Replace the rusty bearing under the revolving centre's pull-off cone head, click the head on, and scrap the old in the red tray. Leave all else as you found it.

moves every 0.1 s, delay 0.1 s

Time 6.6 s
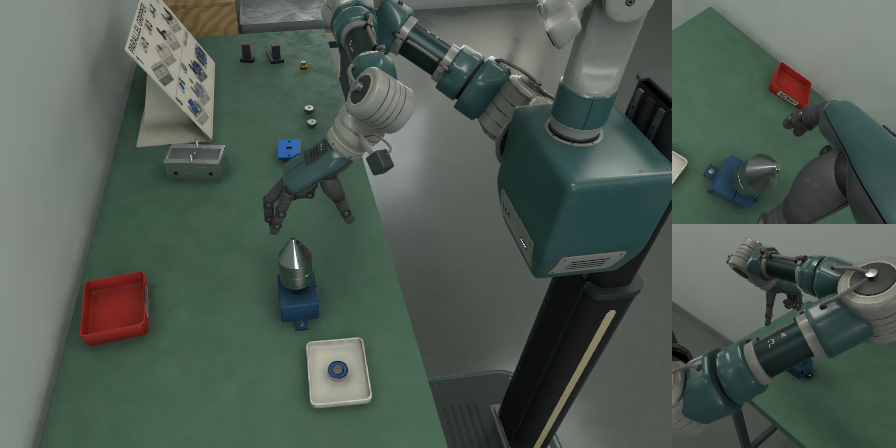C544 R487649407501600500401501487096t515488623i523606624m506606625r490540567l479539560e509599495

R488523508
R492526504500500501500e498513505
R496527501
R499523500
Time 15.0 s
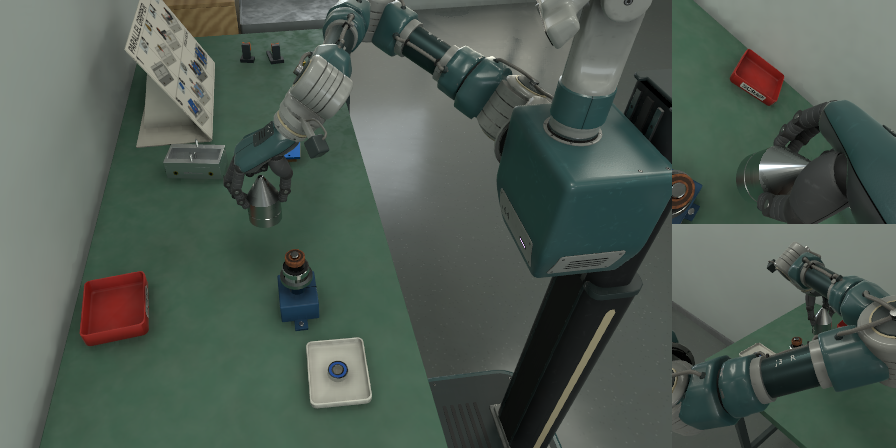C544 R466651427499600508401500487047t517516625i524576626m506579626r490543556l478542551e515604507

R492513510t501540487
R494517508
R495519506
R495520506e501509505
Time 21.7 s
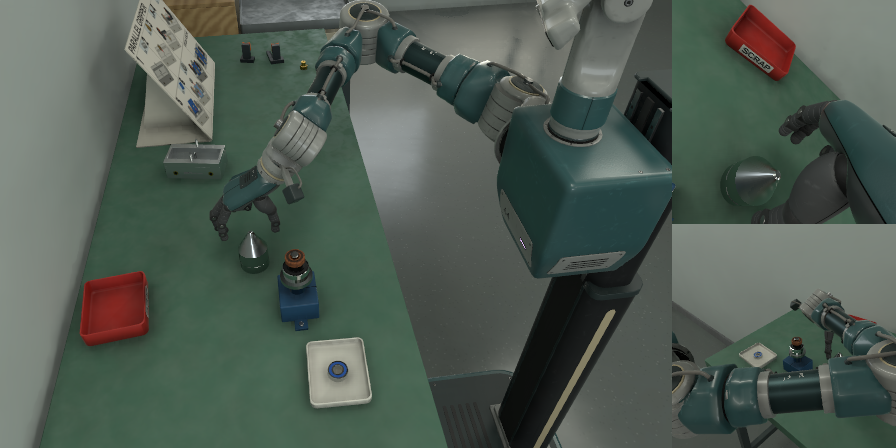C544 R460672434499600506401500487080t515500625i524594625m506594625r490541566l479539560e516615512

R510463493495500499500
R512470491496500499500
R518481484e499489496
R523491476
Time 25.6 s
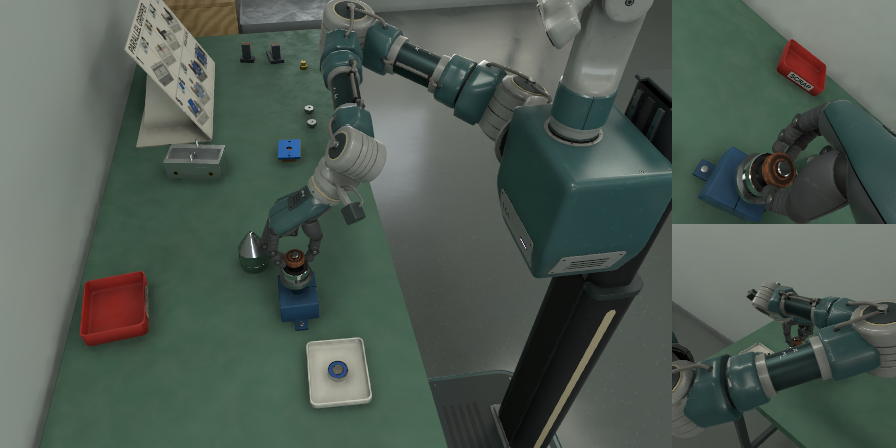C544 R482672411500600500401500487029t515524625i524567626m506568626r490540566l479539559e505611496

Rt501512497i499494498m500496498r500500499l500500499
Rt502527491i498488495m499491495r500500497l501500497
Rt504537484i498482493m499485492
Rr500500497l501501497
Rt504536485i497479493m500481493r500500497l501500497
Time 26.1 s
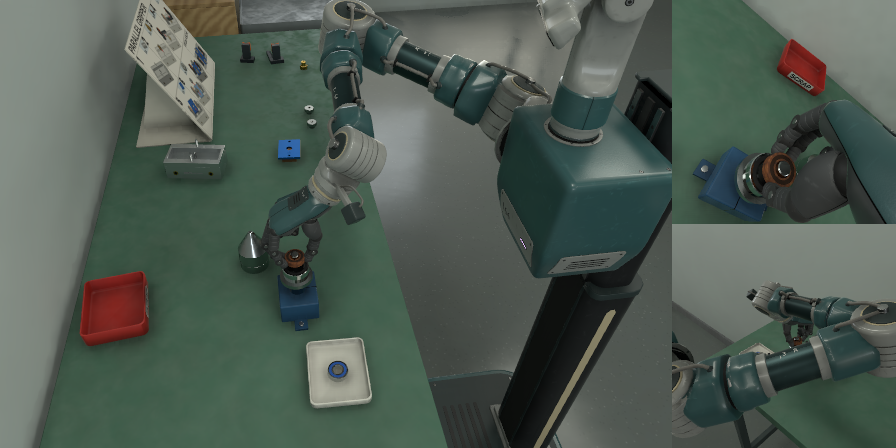C544 R482672411500600500401500487026t516527624i525567625m506568625r490540563l479539556e505611496

Rl500500498
Rr500500497l500500498
hold
R501498499t504537484r500501497l500501498
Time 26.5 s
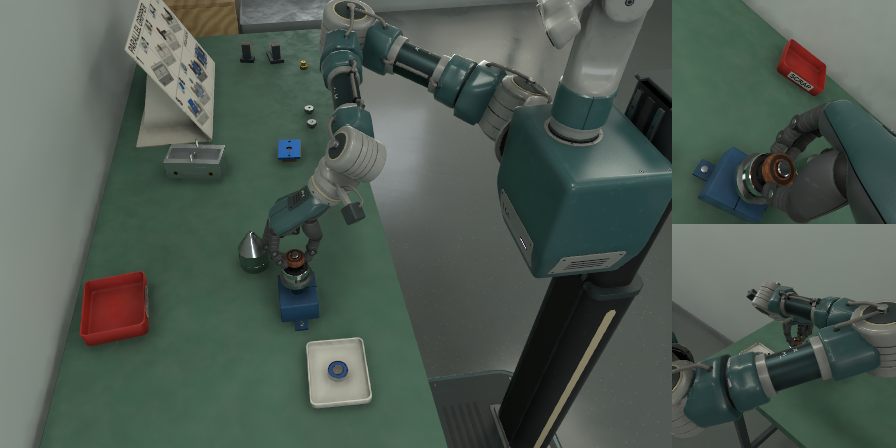C544 R482672411500600500401500487026t516526624i525566625m507568625r491540559l479539554e505611496

R501497499
R501496499
R501496500m499481492r499501499l500501499
R500496500e502496503
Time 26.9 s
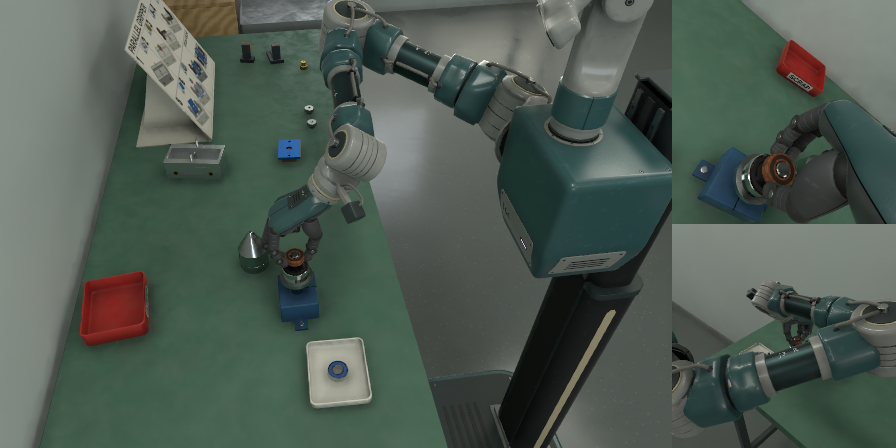C544 R482671411500600500401500487026t516526624i525566625m507568625r490541557l479540552e506611496

R500496500
R500495500r500501499l500501499
R500494500
R500494499
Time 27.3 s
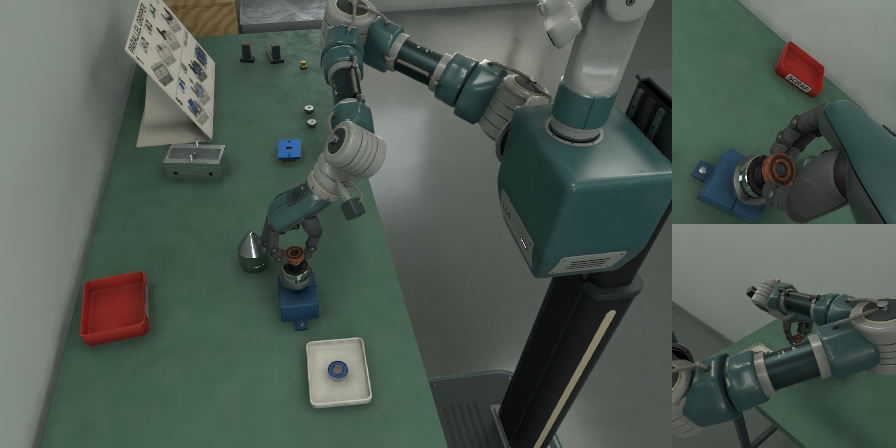C544 R482669411500600500401500487026t516526624i525566625m507568625r490542556l478542551e506609497

R501494499
R501494500
R502494500
R502494499
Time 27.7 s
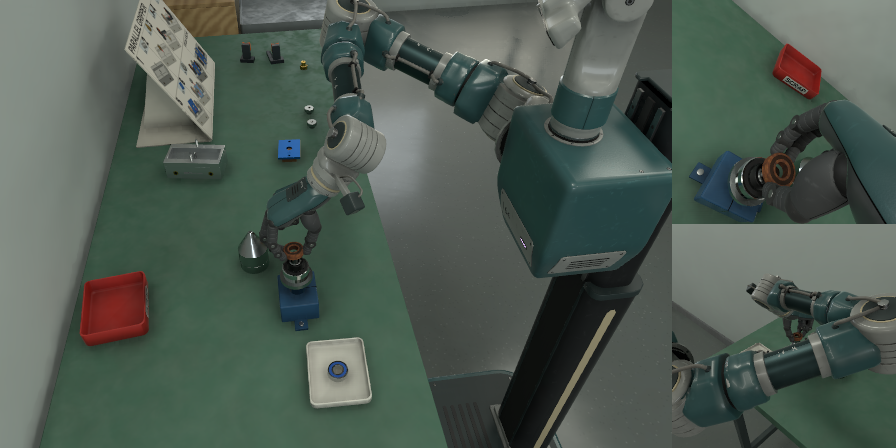C544 R482667411500600500401500487026t516526624i525566625m507568625r490542556l478542551e507608497

R502493499
R502493499
R502494499
R501496499
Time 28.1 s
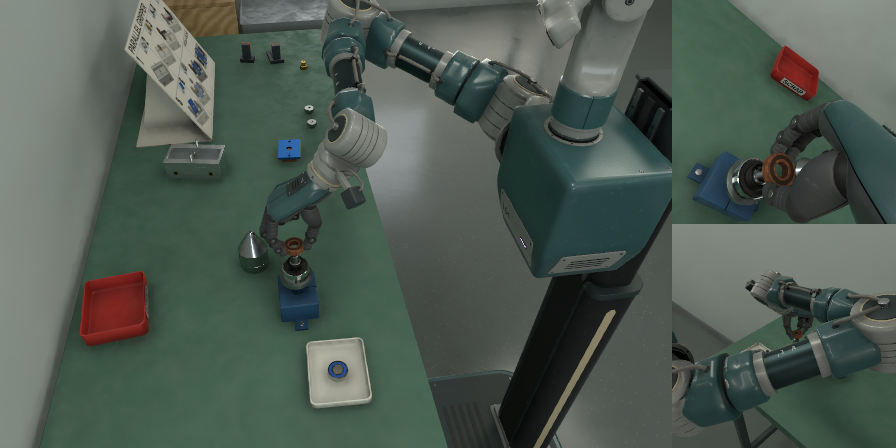C544 R482665411500600500401500487026t516526624i525566625m507568625r490542556l478542551e507607497

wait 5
R502500499
hold
hold
hold
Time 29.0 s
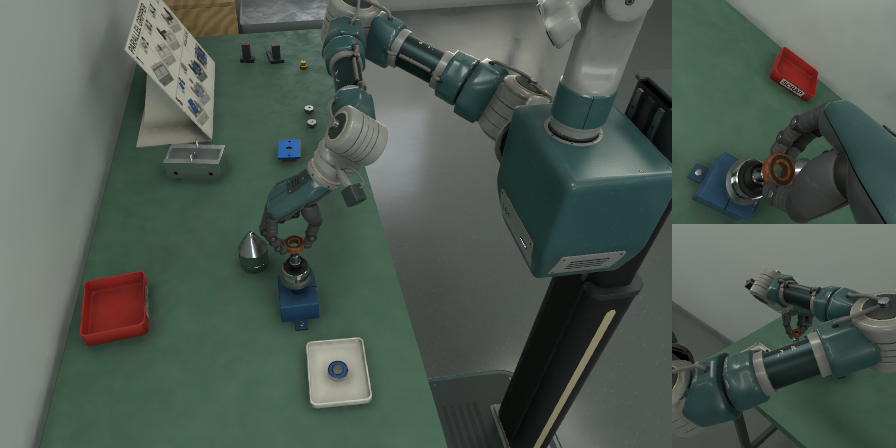C544 R482664411500600500401500487026t516526624i525566625m507568625r490542556l478542551e507607497

R496498498
R490496496
R483496496
R477498496e499500498
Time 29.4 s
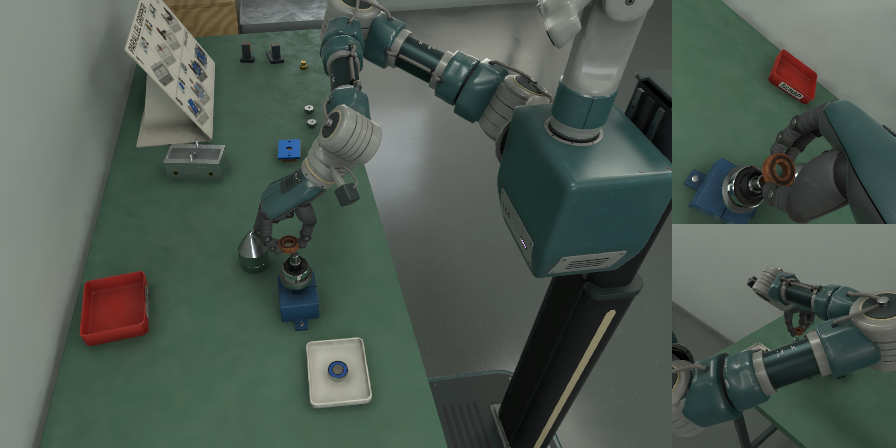C544 R476663410500600500401500487026t516526624i525566625m507568625r490542556l478542551e506607496

R471501496
R465503495
R460506495
R457508496e493508491
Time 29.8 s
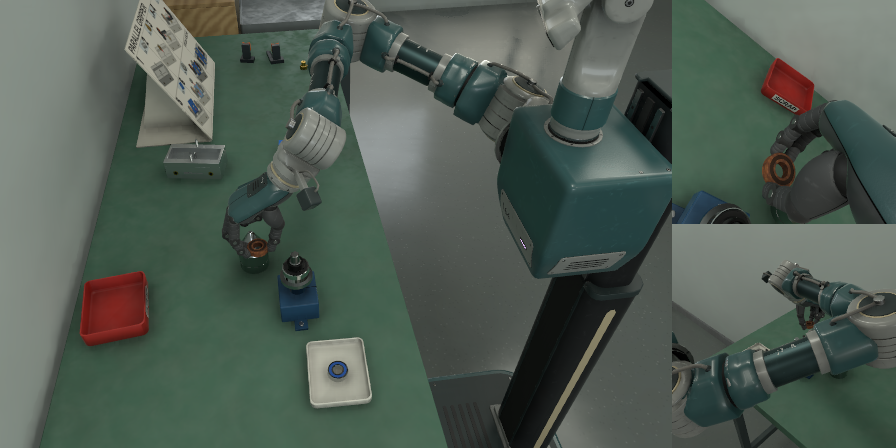C544 R462665408501600501401501487026t516526624i525566625m507568625r490542556l478542551e504609493

R457509498
R458510499
R457510499e492510487
R455510497
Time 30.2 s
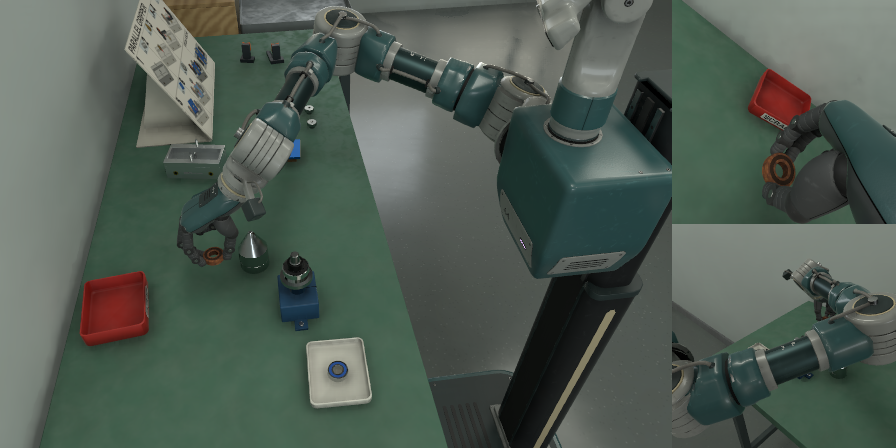C544 R440670408501600501401501487026t516526624i525566625m507568625r490542556l478542551e501613488

R454510496
R455510494e490511476
R455509495
R456510496
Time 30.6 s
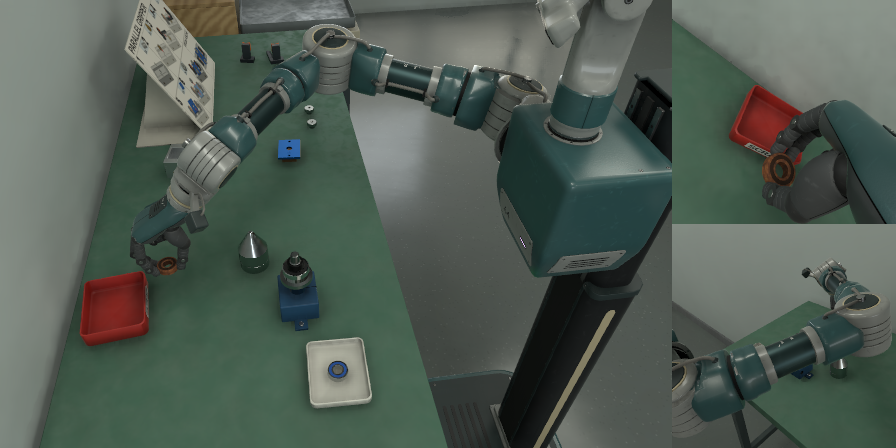C544 R420674406501600501401501487026t516526624i525566625m507568625r490542556l478542551e496618477

R456512497
R457512497
R465517497
R475523498
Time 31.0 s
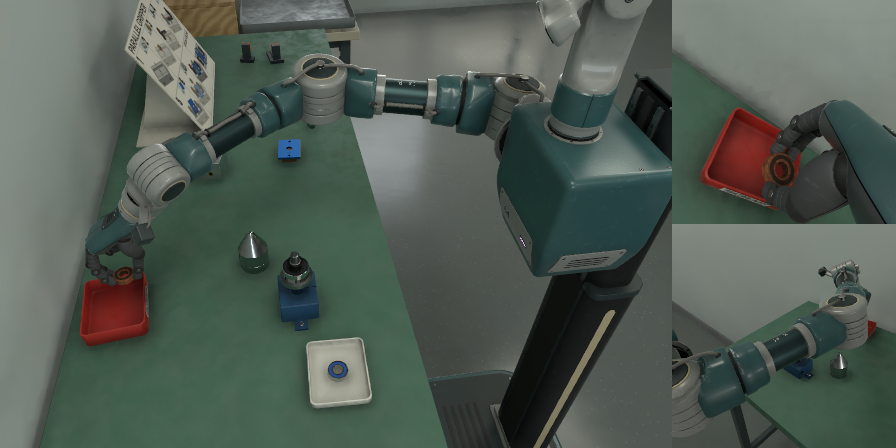C544 R404680405501600500401501487026t516526624i525566625m507568625r490542556l478542551e493625462

R487528499
R495532500
R499531500
R501528500e501514492
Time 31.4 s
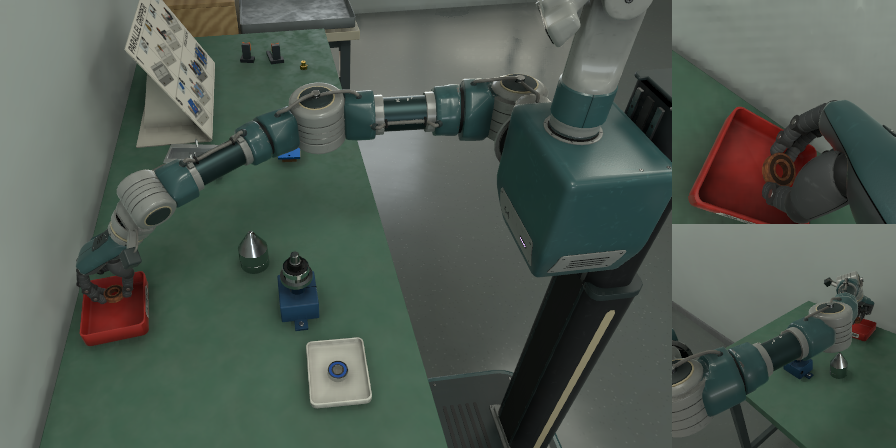C544 R400693406500600500401500487026t516526624i525566625m507568625r490542556l478542551e493634455

R502521499
R502513500
R502506499
Rt505537484m498481491
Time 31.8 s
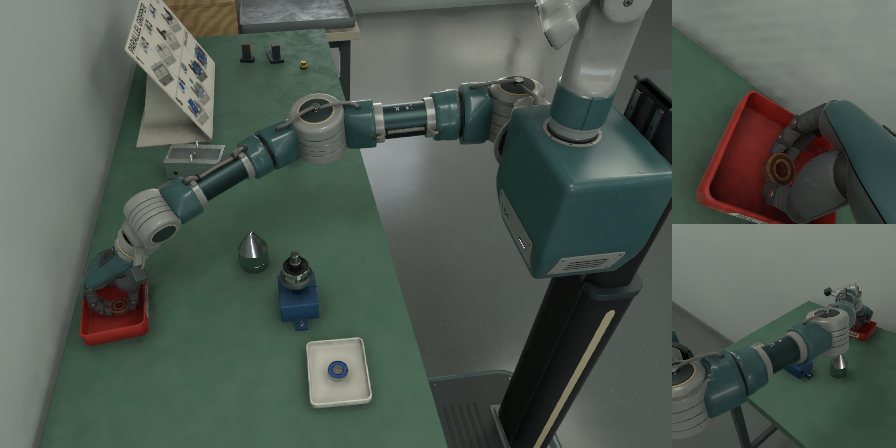C544 R400700406500600500401500487026t516526624i525566625m507568625r490542556l478542551e493637454

hold
R502499500
hold
hold
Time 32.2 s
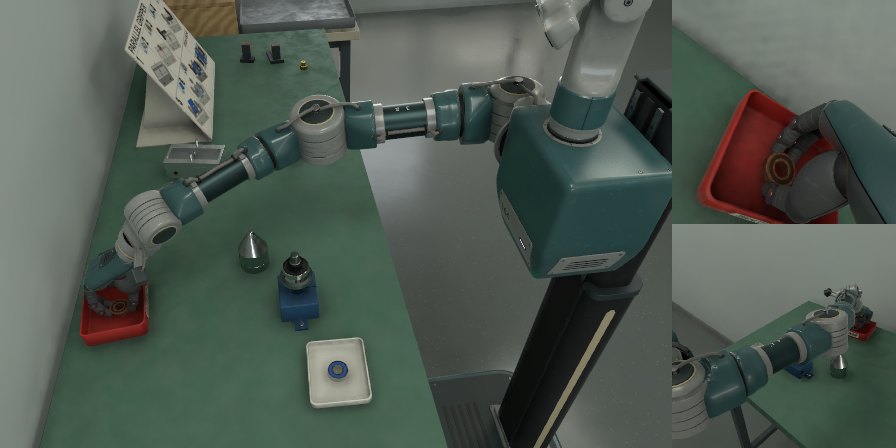C544 R400700406500600500401500487025t517526624i525566626m504567624r490542556l478542551e493637454

Rt503534486i496481493m501484493r500501499
R503498500t502526491i497485496m501488496
hold
hold
Rt501526491i497484495m501487495
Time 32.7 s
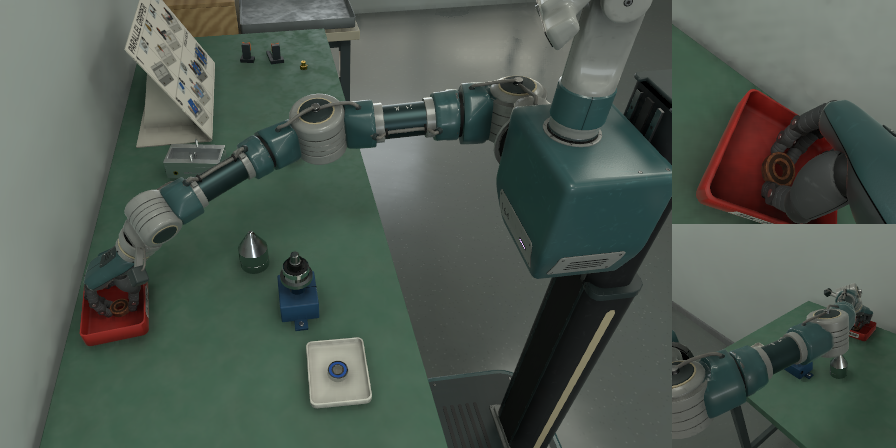C544 R400700406500600500401500487026t517526624i524567626m505567625r490543555l478542551e493637454

hold
Rt500514497i499492498m500493498
Rt500501500i501500500m499500500
Rt501500500i500501500m499501500
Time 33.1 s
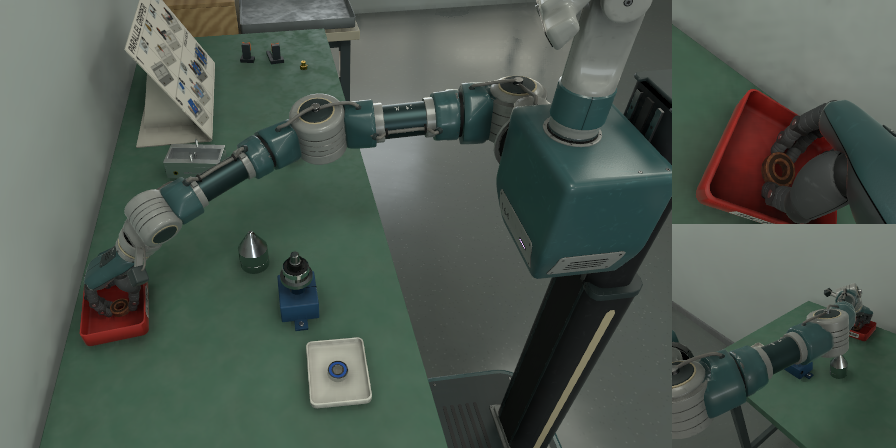C544 R400700406500600500401500487028t516525625i525567626m505568625r490543555l478542551e493637454

Rt501500500i500502500m500502500
Rt500499500i499502500m500502500
Rt500498500i500503500m500502500
Rt499492499i499508499m500508500r500498504l500499503
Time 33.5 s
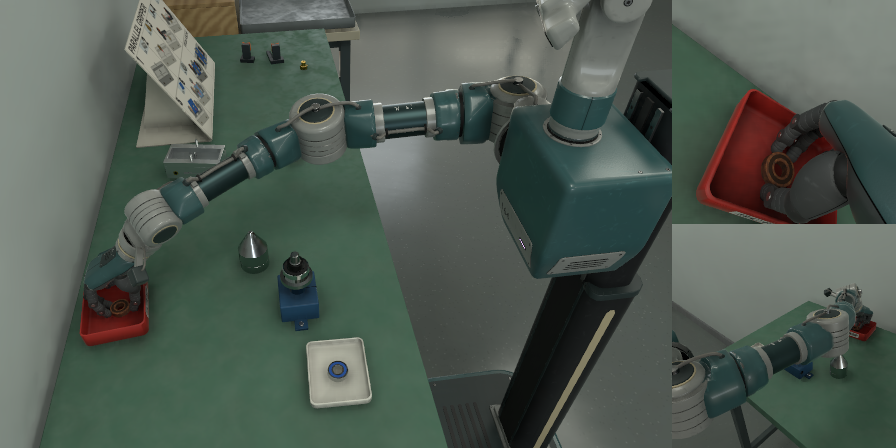C544 R400700406500600500401500487032t517524625i524570626m505570625r490543555l478542551e493637454

Rt499491499i500509499m501510500r500499503
Rt499493500m501506500r500498507l501498506
Rt499497500r500499504l500499504
Rl500500503
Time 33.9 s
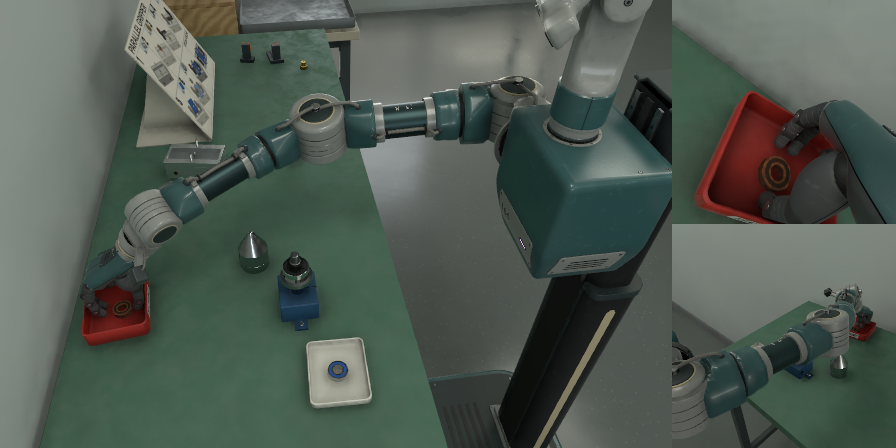C544 R400700406500600500401500487049t516515624i524579625m506579625r490541561l479540555e493637454

Rt499500500i499499500r500500502l500500502
hold
Rr500500502
Rt499500500r500500502l500500501
hold
Rl501499501
R502496500
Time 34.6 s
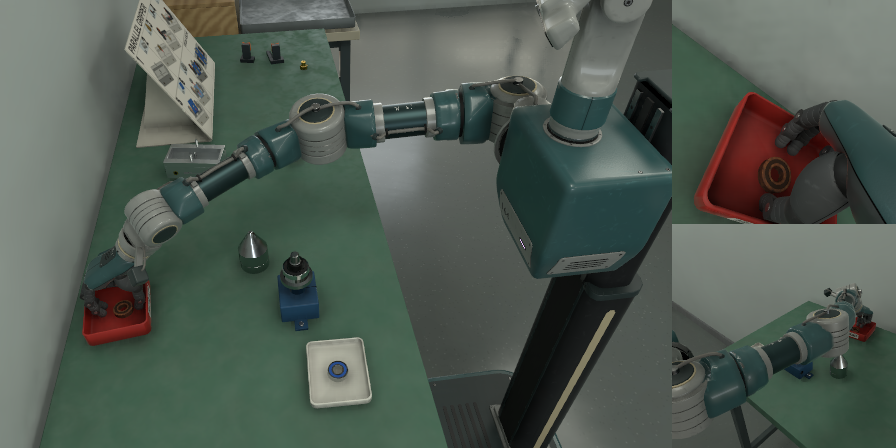C544 R400700406500600500401500487048t515515624i523578625m506579625r490541565l478540559e493637454

R502491500
R502483500
R502476499
R502469499
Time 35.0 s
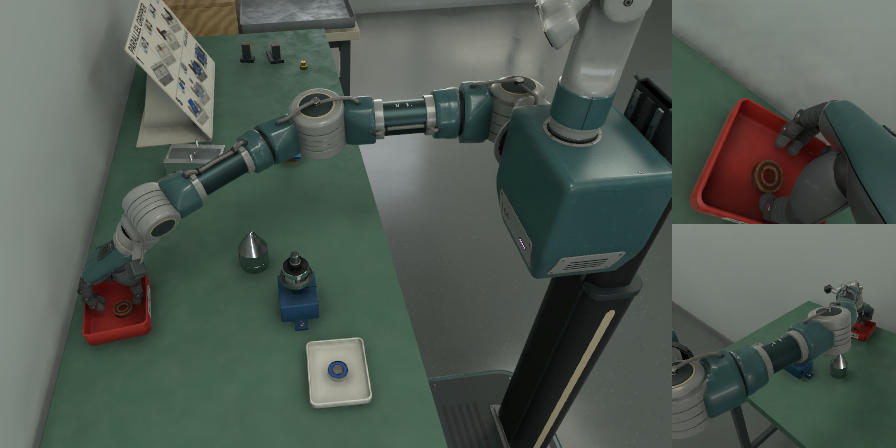C544 R400694406500600500401500487048t514515624i523578625m506579625r490541566l479539559e493633456

R502462499t501500500
R507462498
R515467494e502479511
R526476490
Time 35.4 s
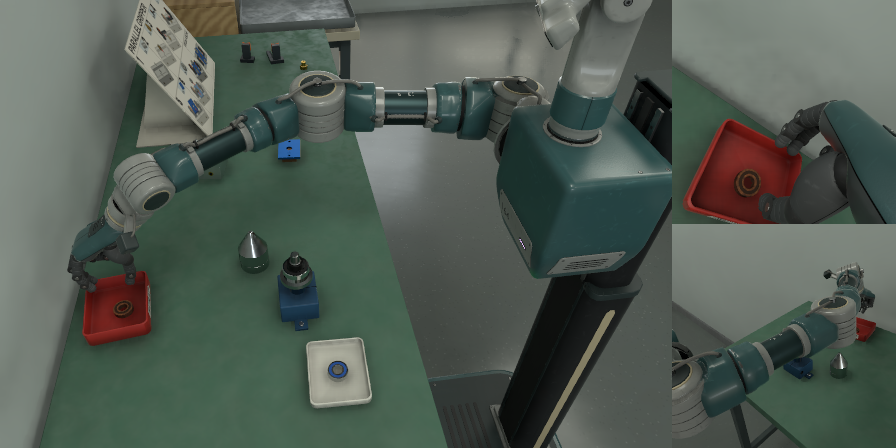C544 R404677404500600500401500487048t515515624i523578625m506579625r490541566l479539559e493625460

R538486486
R546495484
R548501483e504490518
R548502483
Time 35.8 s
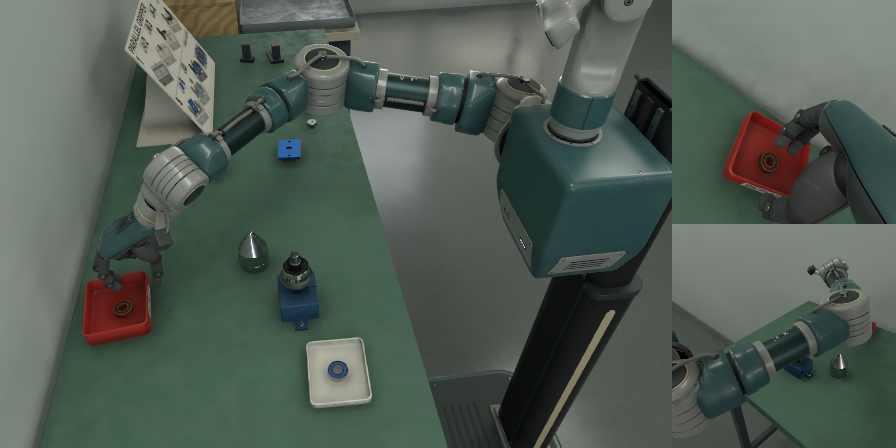C544 R420675399499600500401499487048t515515624i523578625m506579625r490541566l479539559e495619469

R548501483
R548499483
R549500481e501493500
R549501481
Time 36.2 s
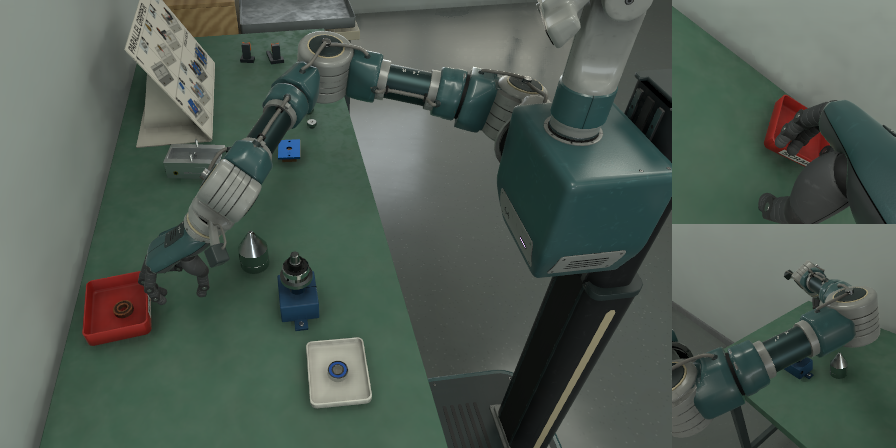C544 R441675392499600500401499487048t515515624i523578625m506579625r490541566l479539559e496615472

R549499483
R548498484e500493495
R547499484
R547500484
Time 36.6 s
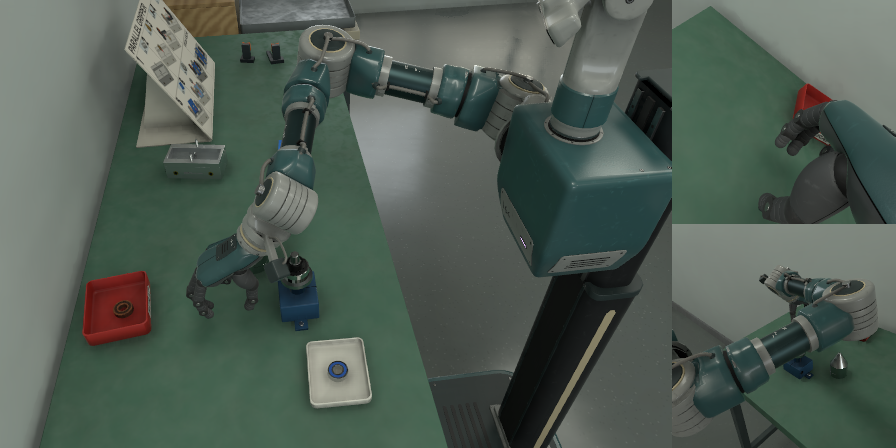C544 R464675384499600500401499487048t515515624i523578625m506579625r490541566l479539559e496613470

R547500483e499495485
R547500482
R546501481
R544504482e499498476
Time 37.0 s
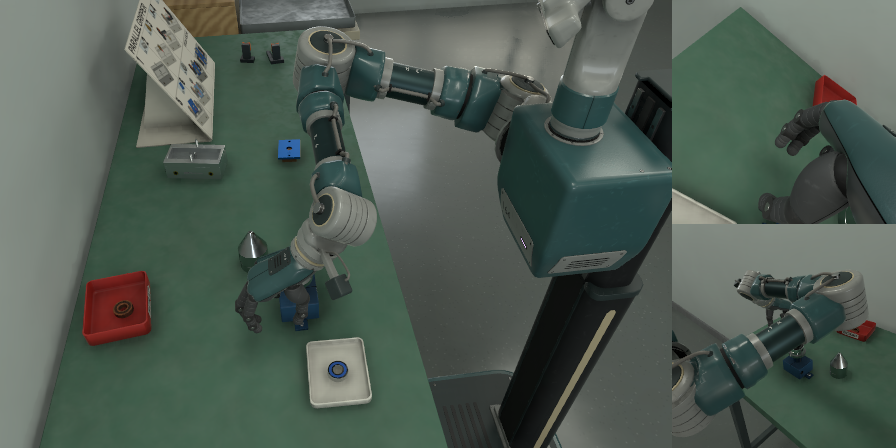C544 R481675377499600500401499487048t515515624i523578625m506579625r490541566l479539559e495611462

R543508485
R538515490
R530523497
R521529501
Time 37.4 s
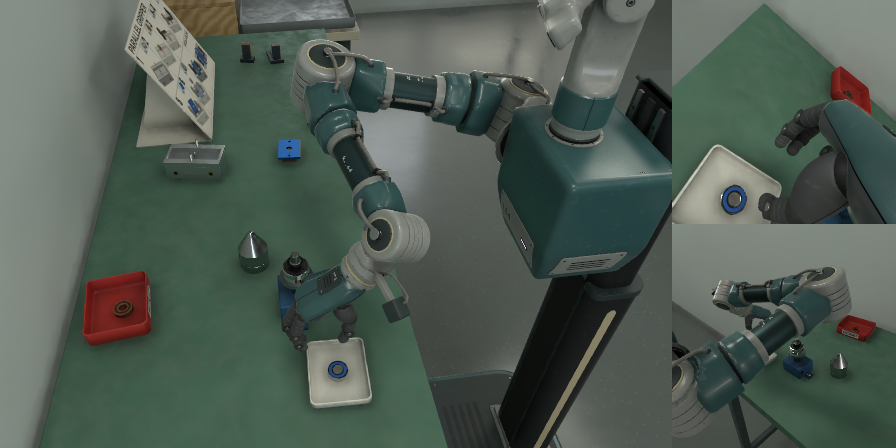C544 R498683373500600500401500487048t515515624i523578625m506579625r490541566l479539559e494614452

R513530501e497516493
R507526500
R504519499
R502512499
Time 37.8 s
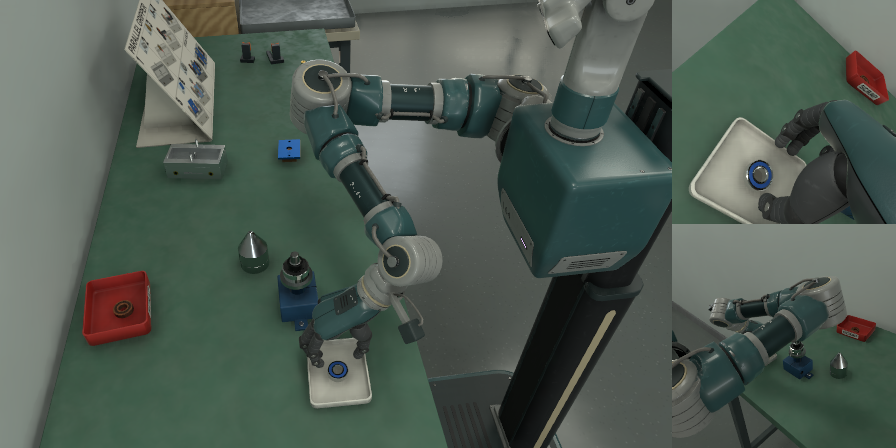C544 R501694374500600500401500487048t515515624i523578625m506579625r490541566l479539559e494620449

hold
hold
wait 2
R500500499
hold
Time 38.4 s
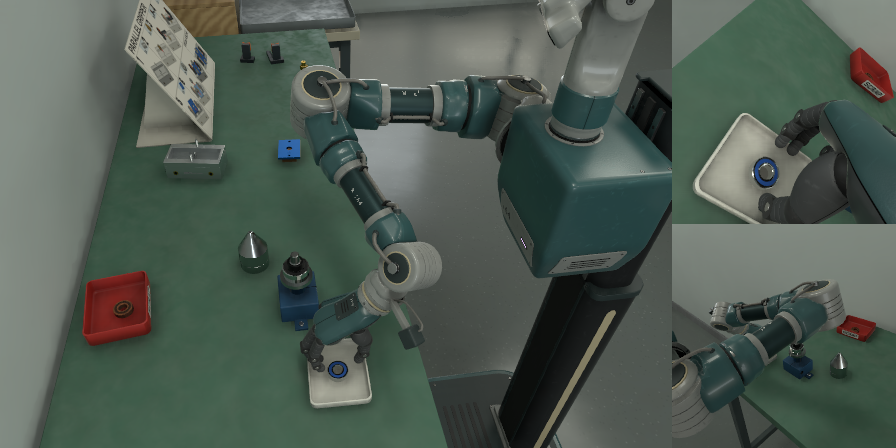C544 R501694374500600500401500487048t515515624i523578625m506579625r490541566l479539559e494621449

R500500499
hold
hold
hold
R501502499
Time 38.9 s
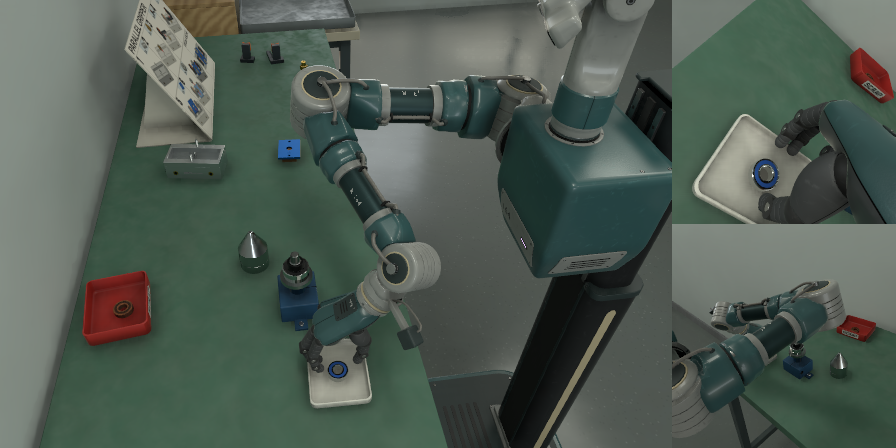C544 R500694373500600500401500487048t515515624i523578625m506579625r490541566l479539559e494621449

R501503499
R501505499
R501506499
R501508500
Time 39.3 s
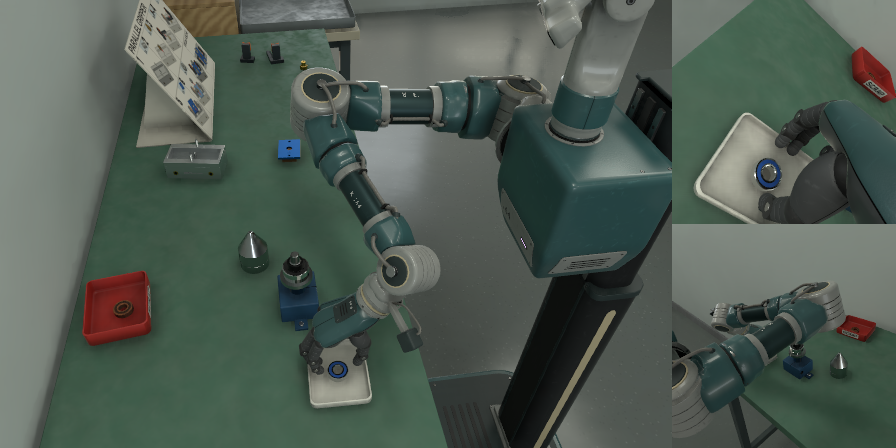C544 R500697373500600500401500487048t515515624i523578625m506579625r490541566l479539559e493622449

R500508500
R500507499
R501506499e500501498
R502505499
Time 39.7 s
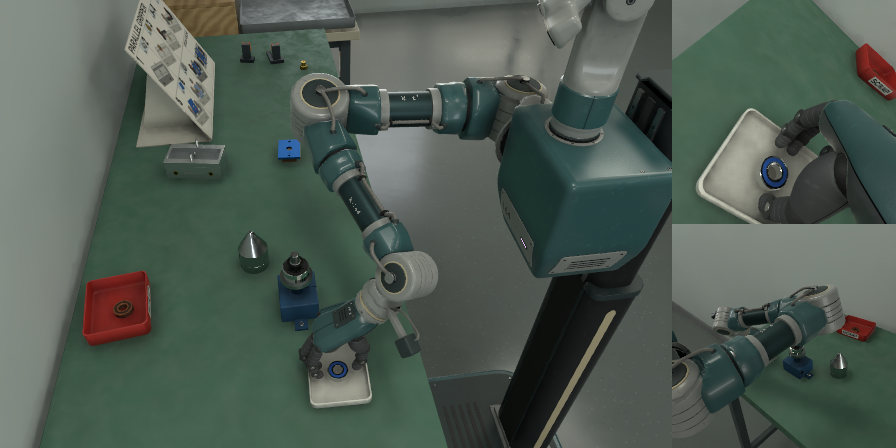C544 R500700373500600500401500487048t515515624i523578625m506579625r490541566l479539559e493624448

R501504499
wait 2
Rm501500500
hold
Rt500503500i500497500m500497500
Rt500508500i500492500m500492500
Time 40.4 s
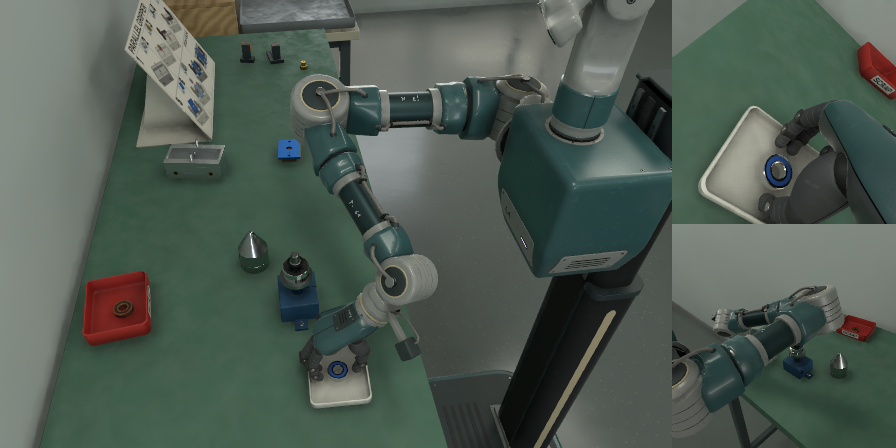C544 R500701373500600500401500487048t515515624i523578625m507578625r490541566l479539559e493624448

Rt500512500i500488500m500488500
Rt500511500i500488500m500488500
Rt500510500i500490500m500489500
Rt500506498i500497499m500497498
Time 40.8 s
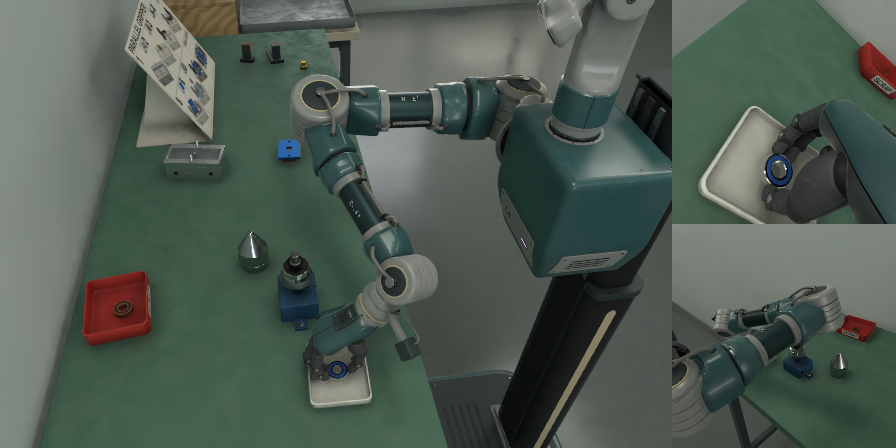C544 R500701373500600500401500487030t515523625i524568626m506568626r490541566l479539559e493624448

Rt502522493i499492497m499492496r500500498l500501498
Rt504535486i498486495m499486493r500500497l500500497
Rt504537485i497483494m499484493
Rt504537485i497480493m499481492r500500497l500500498
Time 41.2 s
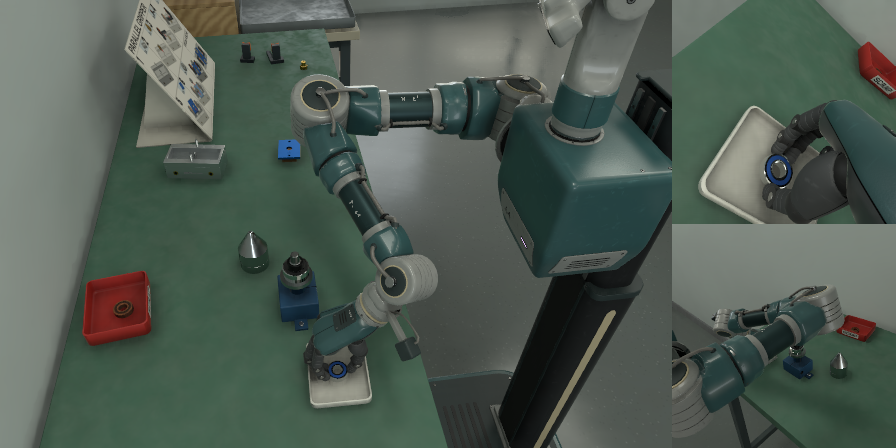C544 R500701373500600500401500487027t515526624i524568626m506567625r490541563l479539557e493624448

Rt503533488i497480494m500482493r500500497l501501498
Rt502526492i498484496m500486495l501501498
R501499499t502526491m500487495r500500497l500501498
R501497499t502527491l500500498
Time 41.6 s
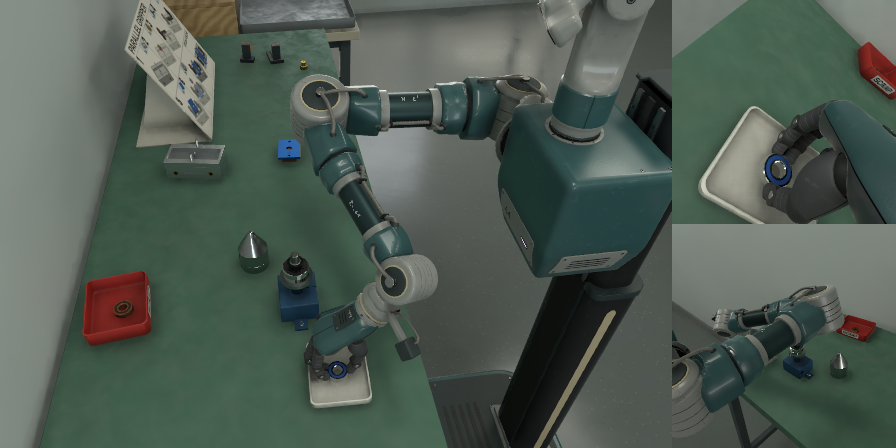C544 R500701373500600500401500487027t515525624i523567626m506566625r490541560l479540555e493624448

R501495499i499485495r500501497l500500498
R502493499
R502492499
R501490500r499501499l500501499
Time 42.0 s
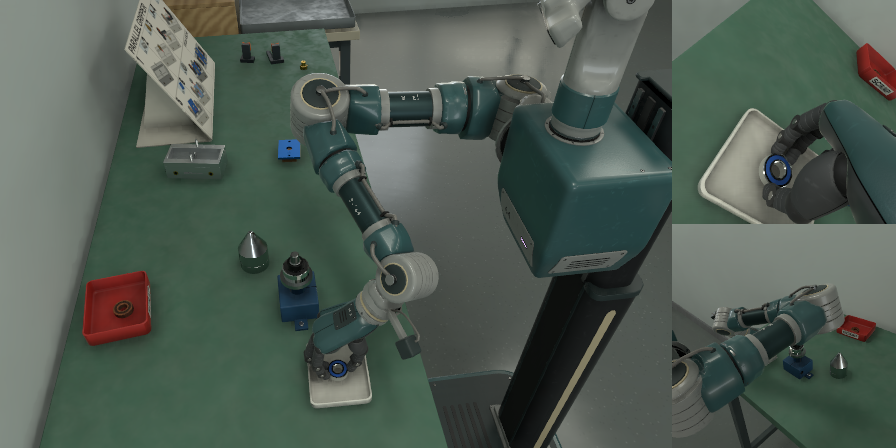C544 R500698373500600500401500487027t515525624i524567626m506566625r491541557l479540552e493623448

R501489500
R501489500
R501489499
R501489499
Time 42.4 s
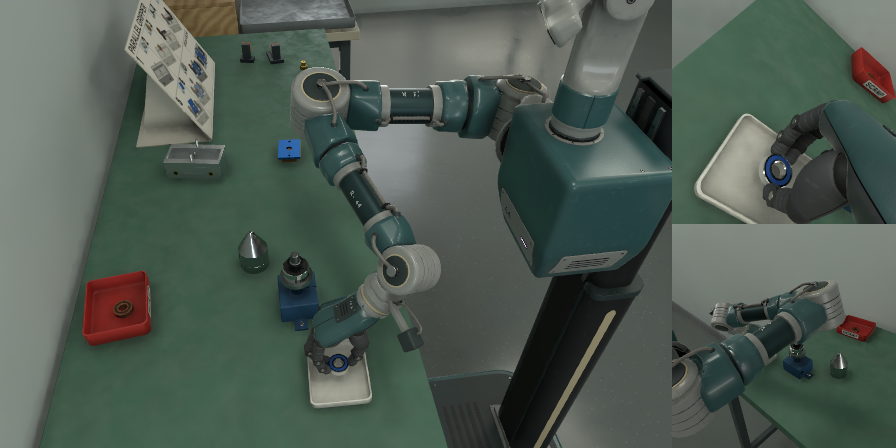C544 R500694373500600500401500487027t515525624i524567626m506566625r490542557l479541552e494620449

R501493499
R501497500
hold
hold
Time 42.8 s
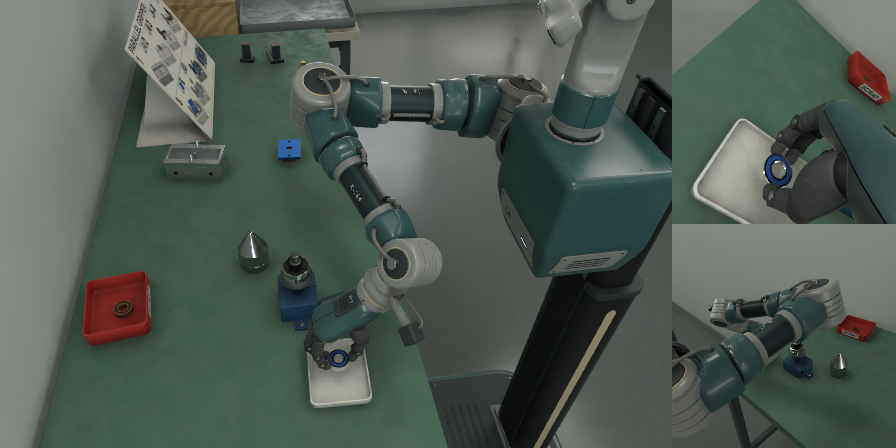C544 R500691373500600500401500487027t515525624i524567626m506566625r490542557l479541552e494619449

R501496500
R501492500e501493502
R501486500
R500481501
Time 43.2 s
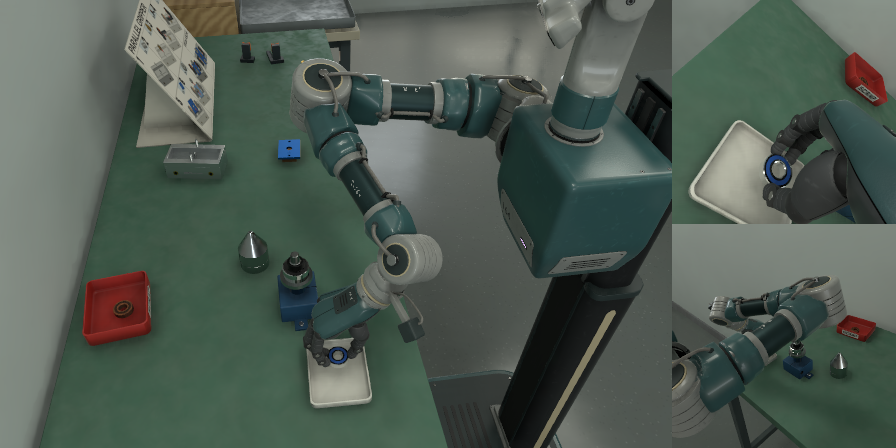C544 R500687373500600500401500487027t515525624i524567626m506566625r490542557l479541552e494617450

R499477502
R499474502
R500470503e503481509
R500468503
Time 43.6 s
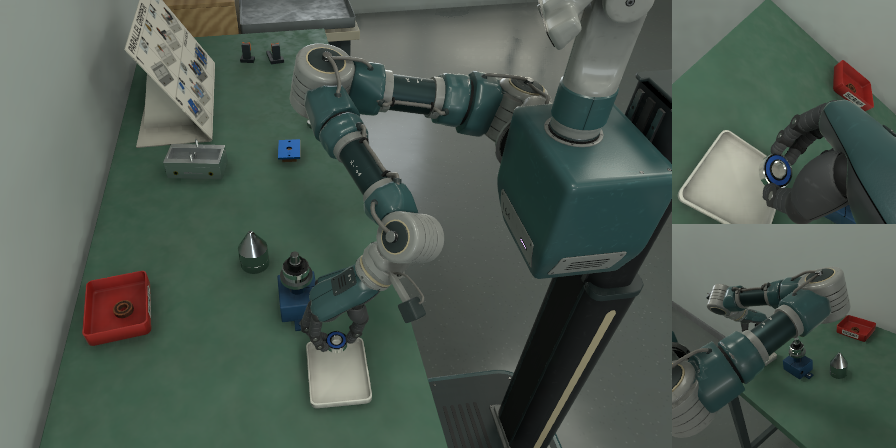C544 R499677375500600500401500487027t515525624i524567626m506566625r490542557l479541552e495610454

R500467503
R499469504
R497473508
R494479512
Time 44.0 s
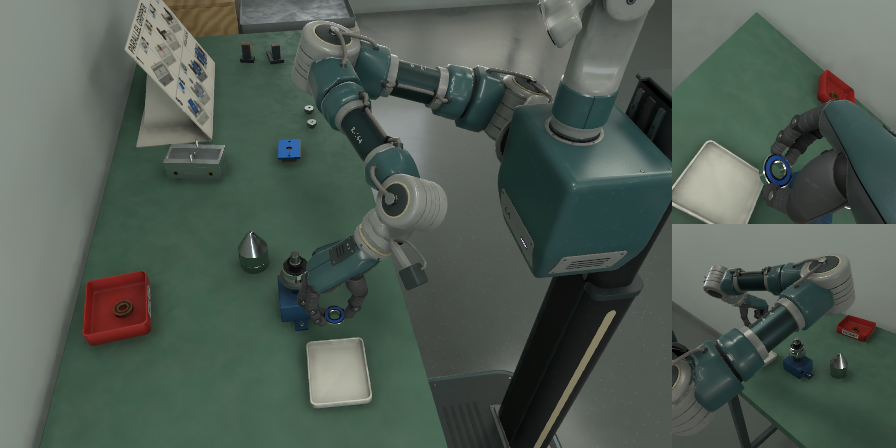C544 R499664377500600500401500487027t515525624i524567626m506566625r490542557l479541552e497604458

R491487519e504493527
R489495526
R487498529
R485499530500500500500t504527491i497485495m500488495r500501499l500501499
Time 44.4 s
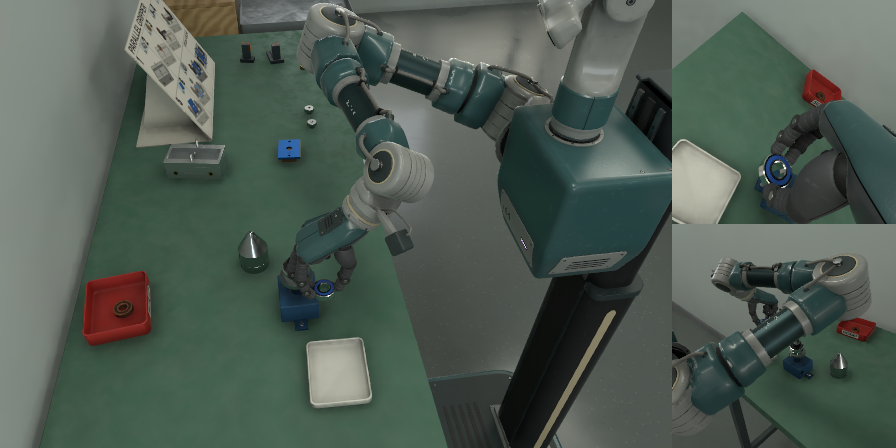C544 R493660388500600500401500487027t515525624i524567626m506566625r490542557l479541552e499603471

R484500529
R485500528
R487500529e511504535
R489500528
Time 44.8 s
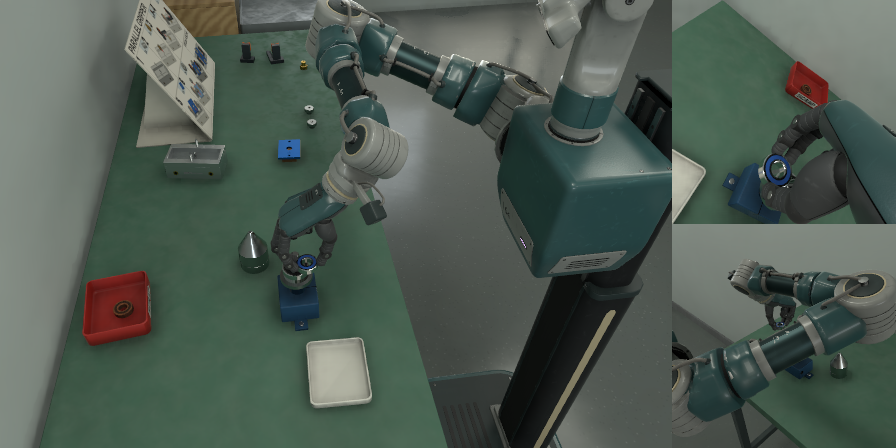C544 R486661401500600500401500487027t516525624i523567625m506566625r490543556l478542551e502605487

R491502524
R492506519
R494509512
R497510507
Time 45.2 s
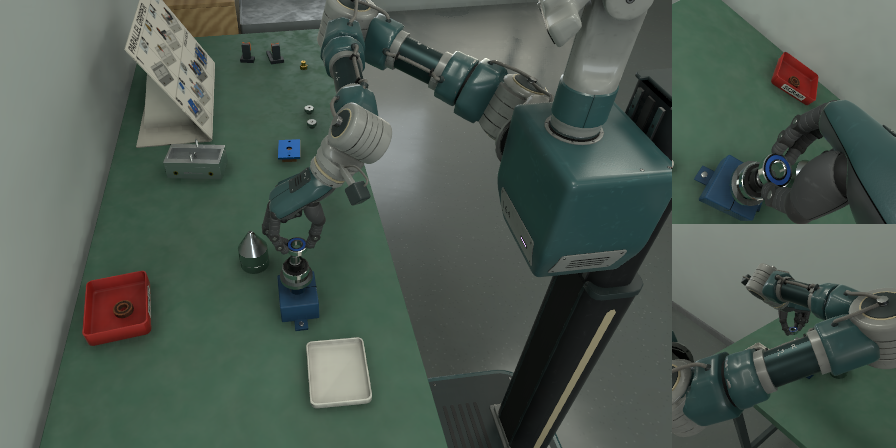C544 R482663410500600500401500487027t516525624i523567625m506566625r490543556l478542551e506608496

R499509502t501527491
R500507499
R501505498
hold
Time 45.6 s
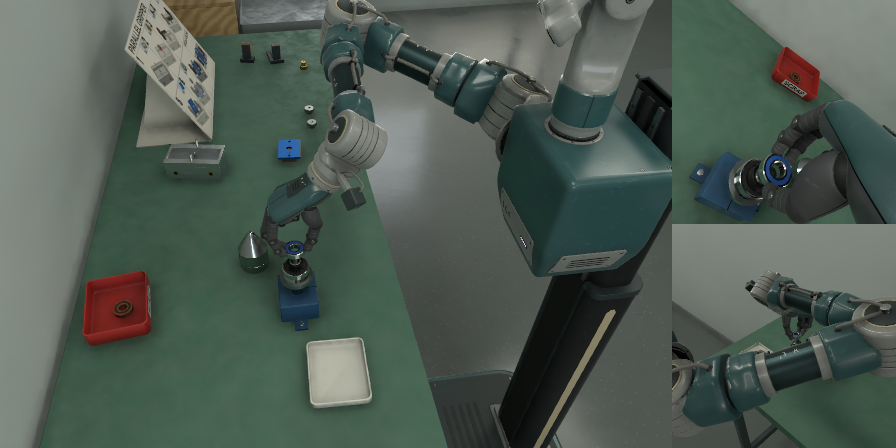C544 R482666410500600500401500487027t516525624i523567625m506566625r490543556l478542551e506611497

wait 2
R501500500
R501501501
hold
R501501500
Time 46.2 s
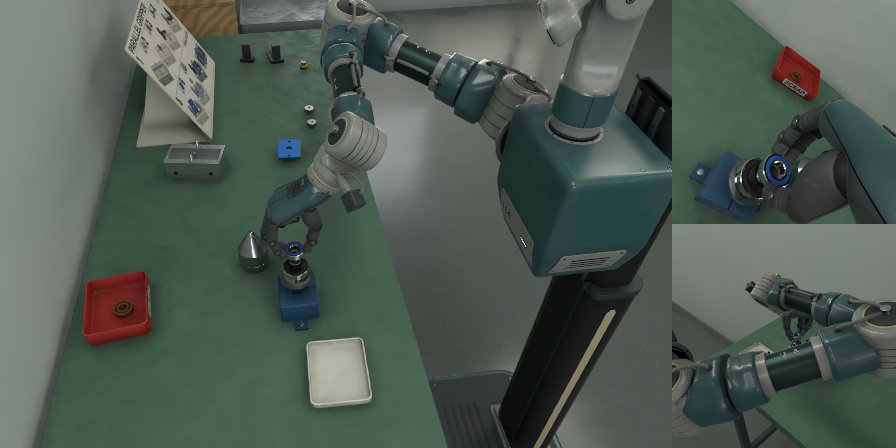C544 R482667411500600500401500487027t516525624i523567625m506566625r490543556l478542551e506611497

hold
hold
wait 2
R501501499
R501502499
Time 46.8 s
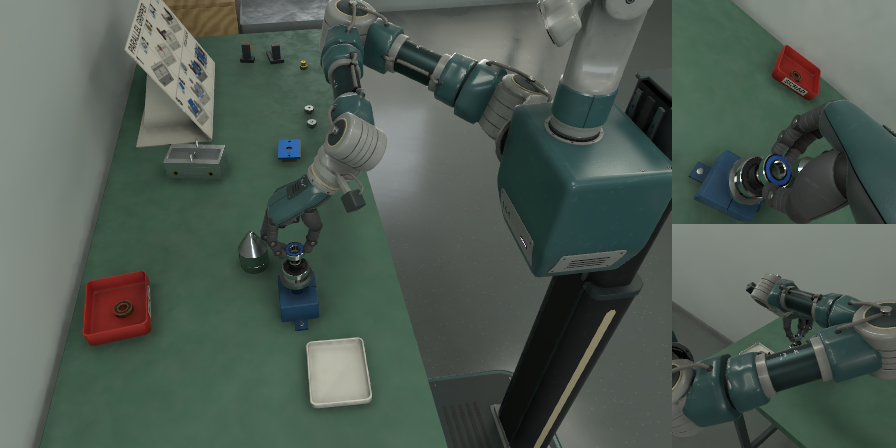C544 R482667411500600500401500487027t516525624i523567625m506566625r490543556l478542551e506611497

R501502499
R501502499
R501502499
R501502499
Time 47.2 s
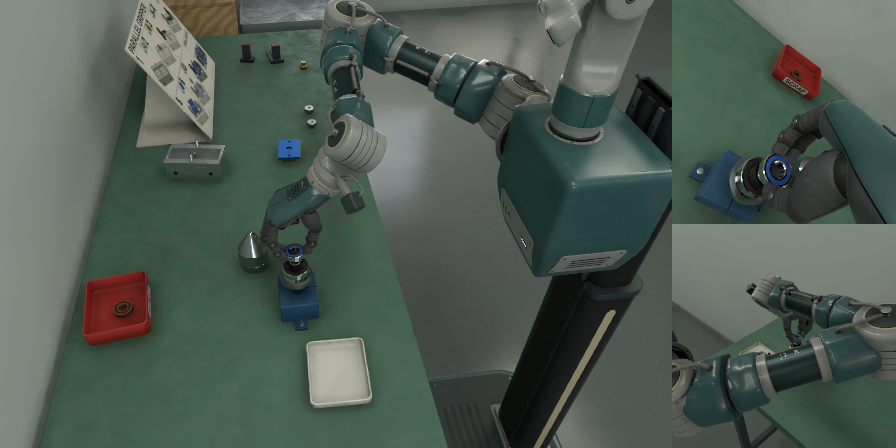C544 R482668411500600500401500487027t516525624i523567625m506566625r490543556l478542551e506612497

R502502500
R501503500
R501503499
R501503499
